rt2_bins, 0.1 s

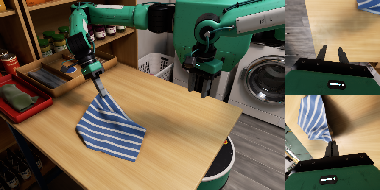R 476 -352 70, 19 48 -86, -45 -73 -51, 2. L 454 7 152, 0 1 -100, -45 -89 0, 40. Base. Camera 1061 46 551, -76 -30 -58, -36 93 -1

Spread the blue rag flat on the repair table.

0 117 124 124 127 130 127 255 129 120 128 128 128 129 161 128 128 128
